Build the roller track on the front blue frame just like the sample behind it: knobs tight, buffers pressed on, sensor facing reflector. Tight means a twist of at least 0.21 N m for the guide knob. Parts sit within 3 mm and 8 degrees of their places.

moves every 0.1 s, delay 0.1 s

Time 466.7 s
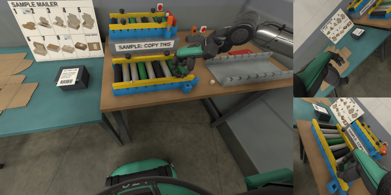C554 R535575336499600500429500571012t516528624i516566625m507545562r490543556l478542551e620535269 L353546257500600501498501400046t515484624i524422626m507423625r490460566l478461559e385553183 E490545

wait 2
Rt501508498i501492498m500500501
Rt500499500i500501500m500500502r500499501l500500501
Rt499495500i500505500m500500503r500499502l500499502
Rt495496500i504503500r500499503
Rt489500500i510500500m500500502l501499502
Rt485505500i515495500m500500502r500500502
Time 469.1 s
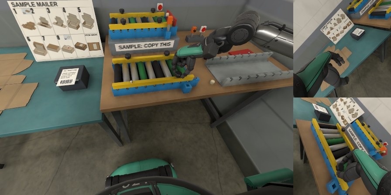C554 R535575336499600499429500571014t516527625i515567626m507544569r490542562l478541556e620535269 L353546257500600501498501400046t515484624i524422626m507423625r490460566l478461559e385553183 E490545

Rt499497500i501503500
Rt492499500i508500500
Rt485503500i514496500
Rt483507500i516493500
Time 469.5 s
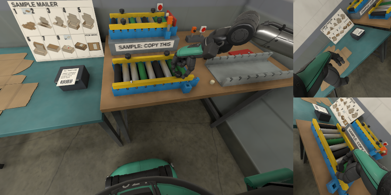C554 R535575336499600499429500571019t515524624i517571626m507544569r490542562l478541556e620535269 L353546257500600501498501400046t515484624i524422626m507423625r490460566l478461559e385553183 E490545

Rt489508500i510492500
Rt498509500i502491499
Rt505511499i495490498
Rt508511499i494490498
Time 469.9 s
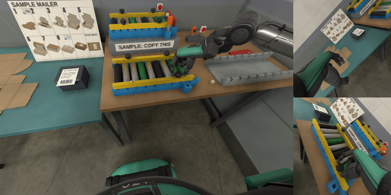C554 R535575336499600499429500571006t499532625i532562626m507544569r490542562l478541556e620535269 L353546257500600501498501400046t515484624i524422626m507423625r490460566l478461559e385553183 E490545

R500500500t508506500i494492498
Rt509505500i495493498
Rt510505499i494493497
Rt511505498i493493497
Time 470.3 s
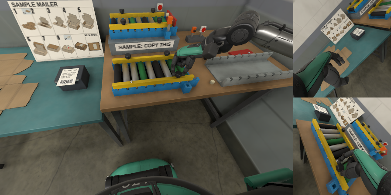C554 R535575336499600499429500571005t502533625i529561626m507544569r490542562l478541556e620535269 L353546257500600501498501400046t515484624i524422626m507423625r490460566l478461559e385553183 E490545

Rt511506498i492493497
Rt512507498i492493497
Rt512509497i493491497
Rt511510497i495490497
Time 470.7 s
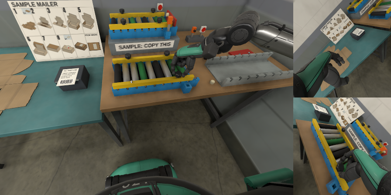C554 R535575336499600499429500571011t508529625i522566626m507544569r490542562l478541556e620535269 L353546257500600501498501400046t515484624i524422626m507423625r490460566l478461559e385553183 E490545

hold
Rt504500500i498500500
Rt502497500i498504500
Rt501496499
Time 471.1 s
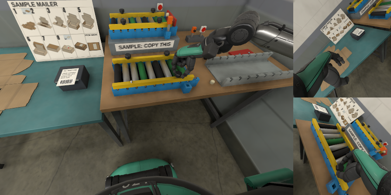C554 R535575336499600499429500571014t516527625i516567626m507544569r490542562l478541556e620535269 L353546257500600501498501400046t515484624i524422626m507423625r490460566l478461559e385553183 E490545

Rt495498499i504502499
Rt487501500i512498500
Rt483506500i516494500
Rt486508500i514493500
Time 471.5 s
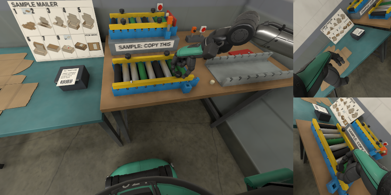C554 R535575336499600499429500571018t512524624i520570626m507544569r490542562l478541556e620535269 L353546257500600501498501400046t515484624i524422626m507423625r490460566l478461559e385553183 E490545

Rt495509500i506492499
Rt503510500i498491499
Rt508511499i494489498
Rt509507500i494492498
